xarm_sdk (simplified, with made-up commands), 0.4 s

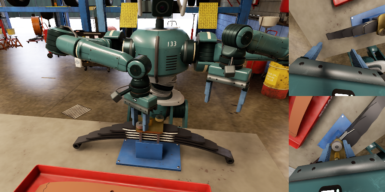R 410 -29 163, 0 0 -100, -56 -83 0, 39. L 378 237 253, 0 0 -100, -50 -87 0, 90. Base. Camera 934 64 540, -88 -13 -45, -15 99 0
right.set_servo_cartesian([410.4, -29.0, 163.2, -179.9, -0.2, -34.3])
right.set_gripper_position(302)
left.set_servo_cartesian([378.1, 237.2, 253.3, -179.9, -0.2, -30.0])
left.set_gripper_position(698)
base.move(0.0, 0.0, 0.0)

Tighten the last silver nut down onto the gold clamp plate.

right.set_servo_cartesian([409.6, -29.2, 163.5, -179.9, -0.2, 17.9])
left.set_servo_cartesian([377.9, 237.3, 253.0, -179.9, -0.2, -30.0])
base.move(-0.1, -0.2, 0.0)
